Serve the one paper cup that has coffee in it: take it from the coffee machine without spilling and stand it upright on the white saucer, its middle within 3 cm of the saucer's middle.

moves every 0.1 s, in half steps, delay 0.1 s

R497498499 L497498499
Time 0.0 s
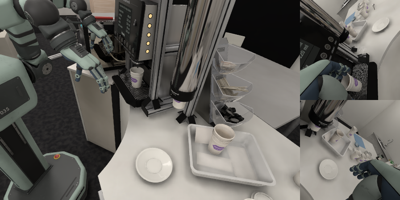C539 R461570352499600500595501470081t513490603i518589604m503589605r489590602e375540340 L444581445499600501405499530081t513510603i518411604m503411605r489410602e378532410

L500506500501504497500
R496500499 L507516502504510494500
L514530504508518491500
L519540506513524487500
L521544508514526485500
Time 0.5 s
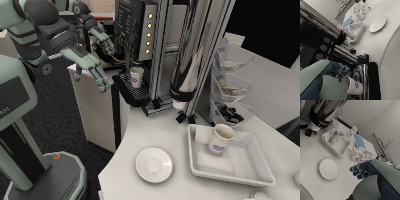C539 R461570352499600499595501470081t513490603i518589604m503589605r489590602e375540340 L447586446504600504408502539081t513510603i518411604m503411605r489410602e380532410

L522544510516526484500
L521542508516524484500
L521540506517524482500
R497498497 L522536503519524481500
L522532503519522481500
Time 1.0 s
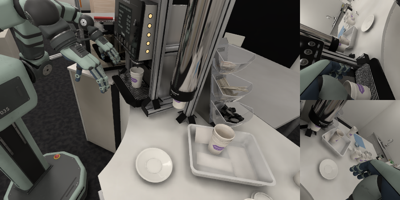C539 R461570352499600499595501470081t513490603i518589604m503589605r489590602e375540340 L454598448522596516421508561081t513510603i518411604m503411605r489410602e388533413

L522528501519520481500
L522526501521518480500
L521524499522518478500
L521522499522518478500
L521520499523516480500e529512499
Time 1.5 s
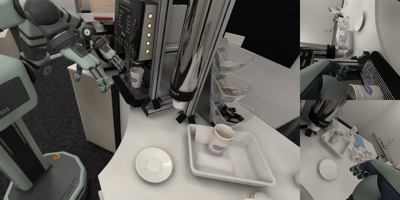C539 R461570352499600499595501470081t513490603i518589604m503589605r489590602e375540340 L461605449542586528435508576081t513510603i518411604m503411605r489410602e394535414

L523520499523514480500
L522520497523514480500
L520518497521514480500
L516512497518512484500
L510508499513508487500
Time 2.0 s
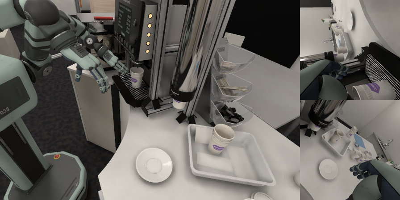C539 R461570352499600499595501470081t513490603i518589604m503589605r489590602e375540340 L469610449561570536447502585081t513510603i518411604m503411605r489410602e401537414

L504504499508504491500
hold
hold
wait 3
L495496497
hold
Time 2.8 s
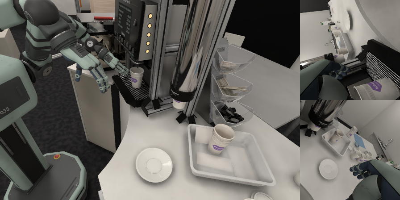C539 R461570352499600499595501470081t513490603i518589604m503589605r489590602e375540340 L470611449565566538449500586081t513510603i518411604m503411605r489410602e403538416

hold
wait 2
Lt500501500i500498500
Lt500507497i500492496m500495498r500498499
Lt500513493i500486492m500490494r500492496
Lt499517489i500481487m500483488r500488493
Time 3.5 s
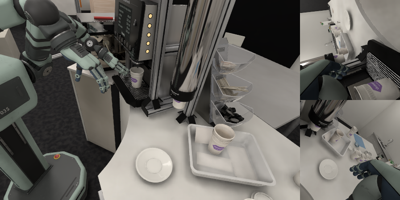C539 R461570352499600499595501470081t513490603i518589604m503589605r489590602e375540340 L470611449565566538449500586081t513514602i518408603m503408604r489409601e402538415

Lt500514489i500486490m500487491r500483488
Li500491492m500491493
Lm500494495r500492493
Lt500502498i500498497m500496497
Lt500500499i500502500m500500501r500501500
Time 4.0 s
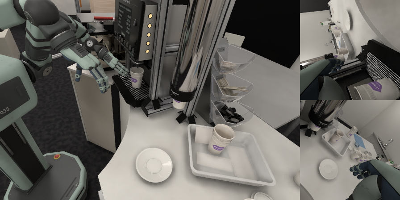C539 R461570352499600499595501470081t513490603i518589604m503589605r489590602e375540340 L470611449565566538449500586081t513531590i518390591m503390592r489390589e402538415

L503506501503500497500t500496503i500506504m500505504r500505504
L510516505507500489500t500496504i500504504
L523530511512500479500t500496504i500503503e527508542
L538542519516500472500t500499501i500501500e545516565
L546540525516500473500t500492505i500506503m500504502
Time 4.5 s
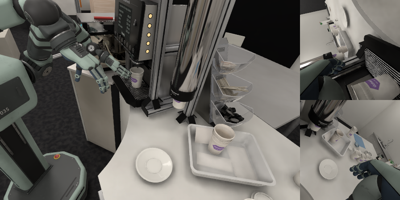C539 R461570352499600500595501470081t513490603i518589604m503589605r489590602e375540340 L474615451572556542450500587081t513527593i518395594m503394595r489394592e406539419

L549530528512498479500t500501500i500500501m500501501
L544518523508500485500t500497502i500502502m500502501e530520551
L534508518505500490500t500502499i500498499m500499500e513510544
L521500514t500501499e510508524
L514500510
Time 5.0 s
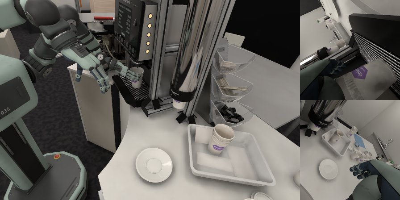C539 R461570352499600499595501470081t513490603i518589604m503589605r489590602e375540340 L486622458579541546450500586081t513524595i518397595m503396596r489395592e415545434

L508500504
hold
hold
hold
hold
hold
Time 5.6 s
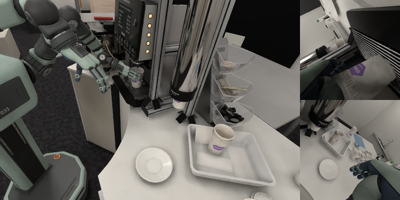C539 R461570352499600499595501470081t513490603i518589604m503589605r489590602e374539340 L488622459579541546450500586081t513525594i518396595m503396596r489395592e417546435

Lt500499501i500503502m500502502r500502501
Lt500495503i500506504m500506504r500505504
Lt500492505i500509506m500509506r500508506
Lt500490506i500510506m500511506r500510507
Lt500492505i500511506m500511505r500511506
Lt500495503i500511505m500511503r500511504
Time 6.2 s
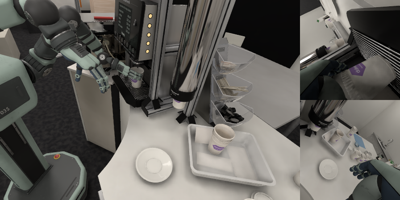C539 R461570352499600499595501470081t513490603i518589604m503589605r489590602e374539340 L488622459579541546450500586081t513516600i518406602m503407603r489404599e417546435

Lt500496502i500511503m500511501r500511502
Lt500494502i500509501m500510500r500511501
Lt500492502i500508500m500510500r500510500
Lt500490502i500508500r500510500
Lt500492501i500505500m500505500r500505500
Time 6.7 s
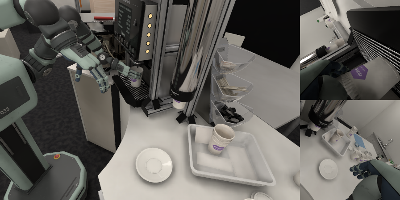C539 R461570352499600499595501470081t513490603i518589604m503589605r489590602e374539340 L488622459579541546450500586072t513507604i518422605m503423605r490422602e417546435

Lt500498500i500505500m500500501r500499500
Lt500494501i500501500m500501500r500501500
Lt500490502i500503500m500502500
Lt500485502i500505500m500504499
Lt500487502m500504500r500502500
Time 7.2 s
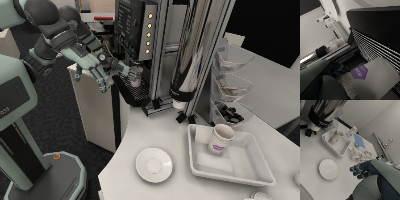C539 R461570352499600499595501470081t513490603i518589604m503589605r489590602e374539340 L488622459579541546450500586067t513504604i518425605m503424605r489422602e417546435

Lt500487501i500507500
Lt500488501m500505500r500503500
L497496499t500489501
L497494499r500503500
L496490499
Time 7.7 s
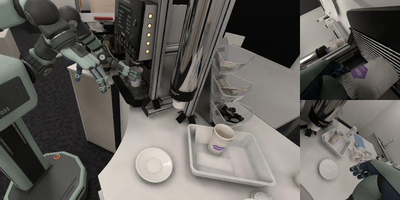C539 R461570352499600499595501470081t513490603i518589604m503589605r489590602e374539340 L488622459579541546450500586063t513502605i518426605m503425605r489424602e417546435

L492486496
L485486492
L477488487t499489500i499507500m500504499r500503500
L473488484
L482492489
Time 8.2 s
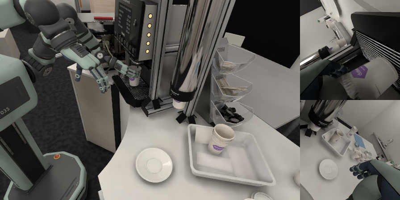C539 R461570352499600499595501470081t513490603i518589604m503589605r489590602e374539340 L485619457579541546450500586061t513500605i517427605m503426605r489425602e414543434

hold
hold
hold
hold
L497496484502502499500
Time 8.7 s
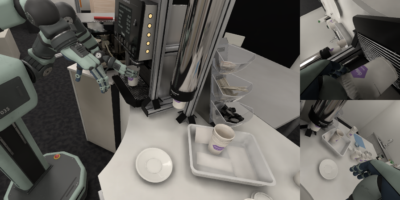C539 R461570352499600499595501470081t513490603i518589604m503589605r489590602e375539340 L484619456579541546450500586060t513500605i517428605m503427605r489426602e413543433

L495494466502506499500t498492501i500505500m500503500r500503500
L494494443500510500500
L494494426500512500500i500504500m500502500
L494494407499516498500
L496494394499520498500t499492500
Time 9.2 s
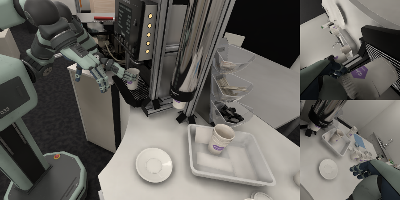C539 R461570352499600499595501470081t513490603i518589604m503589605r489590602e374539340 L484618443582541540456500590060t512500605i517428605m503427605r489427602e412542427

L499496391500522500500
L506496392500522500500t499493500e490512425
L512498391500522500500t499493501e491516427
L518500391500522500500e490508457
L523502393500522500500e493500485
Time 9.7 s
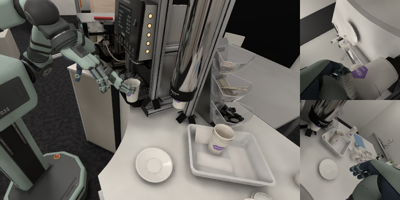C539 R461570352499600499595501470081t513490603i518589604m503589605r489590602e375540340 L486618414588541523475500597060t512501605i517428605m503427605r489427602e408543409

L528502394498522501500e501502496
L530504395498520501500e509508495
L533506396500520500500e517512501
L535508398500518500500e523520494
L536510399499516498500e530526496
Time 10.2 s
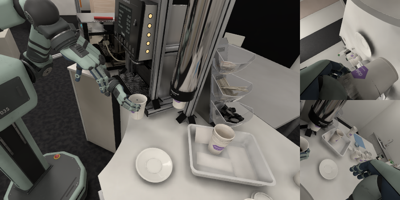C539 R461570352499600500595501470081t513490603i518589604m503589605r489590602e374539340 L495620385591541506494500600060t512501605i517428605m503427605r489427602e409544407

L535510398499516498500e534532487
L536510399500514500500e534538474
L536510399500514500500e537542479
L536512399499512498500e540548489
L537512403499510498500e538554481
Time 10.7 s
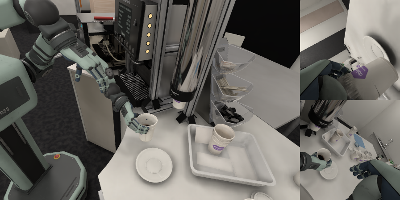C539 R461570352499600500595501470081t513490603i518589604m503589605r489590602e374539340 L506623357591541494507500600060t512501605i517428605m503427605r489427602e417553403

L535510410500510500500
L528510419500508500500
L520508434500506500500
L512504454499504498500
L506502468501504497500
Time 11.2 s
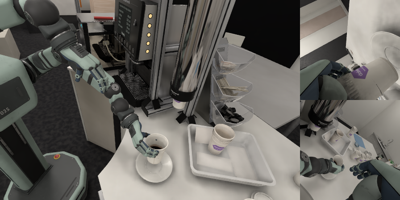C539 R461570351499600500595501470081t513490603i518589604m503589605r489590602e374539340 L515626336590541487514500599060t512501605i517428605m503427605r489427602e424566396

L501500485
hold
hold
hold
hold
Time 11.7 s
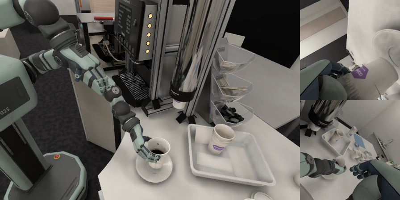C539 R461570352499600500595501470081t513490603i518589604m503589605r489590602e374539340 L516627333590540486515500599060t512501605i517428605m503427605r489427602e425569395

hold
hold
hold
L494508508
L492516515
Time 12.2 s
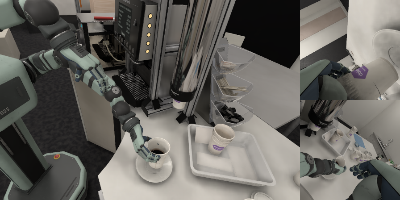C539 R461570352499600500595501470081t513490603i518589604m503589605r489590602e374539340 L516627333590540486515500599060t512501605i517428605m503427605r489427602e425569395

L494522515
L496524512
L496522506
L497516503
L496510501
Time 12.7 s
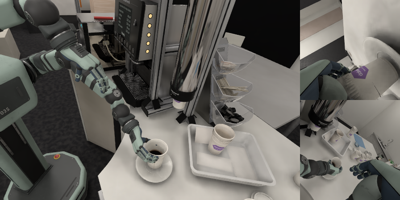C539 R461570352499600500595501470081t513490603i518589604m503589605r489590602e374539340 L515633336590541486515500599060t512501605i517428605m503427605r489427602e426571395

L496508501
hold
hold
hold
L497500499501500502500t500496500i500501500m500501500r500501500
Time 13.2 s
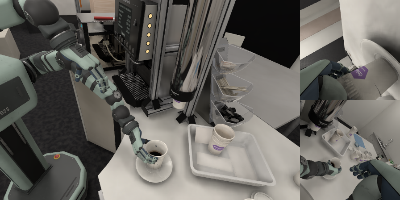C539 R461570352499600500595501470081t513490603i518589604m503589605r489590602e374539340 L515635336590540486515500599060t512501605i517428605m503427605r489427602e427572395

Lt501500500i501500500m500501500r501500500
L498498501499500503500t500501500i500499500m500499500r500499500
L498498501499500504500
Lt500500501i500499500m500498500r500499500
L496498499501500502500t500501500i500498500r500498500
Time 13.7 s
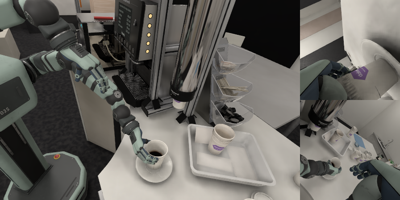C539 R461570352499600500595501470081t513490603i518589604m503589605r489590602e374539340 L515635336589543486515500599064t512503604i517427605m503426605r489425602e427572395

L494498500501500502500t501504500i500495500m500495500r500494500
L490496501501500504500t501509498i500488500m500489500r500487500
L480490503t501511496i500488499m500486500r500487500
L466482505501500504500t500511495i500487496m500486498r500488498e489470512
L446472508t500510495i500488495m500488496r500490496e482452521
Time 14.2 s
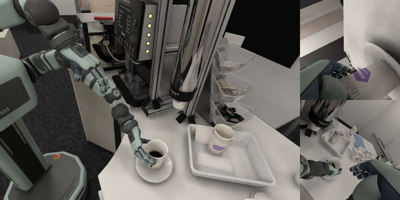C539 R461570352499600500595501470081t513490603i518589604m503589605r489590602e374539340 L512634336588545487515500599081t513514602i518414605m503412605r489411602e426570395

L430464511t499510494i500488494m500489494r500491495e468440517
L418456513499500496500t498506496r500493495e461434521
L413454510498500494500t500502498r500496497e454434521
L425460508497500492500t500499500e456448513
L444470508499500492500t501498500e461464504
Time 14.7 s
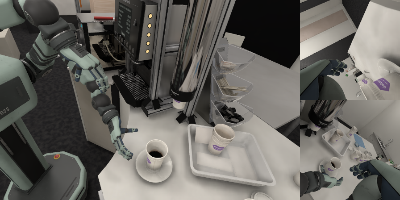C539 R461570352499600499595501470081t513490603i518589604m503589605r489590602e374539340 L493624339589543486515500599081t512523596i518401598m503400599r489400596e417554401

L470484504t501498501
L490494501
hold
hold
hold
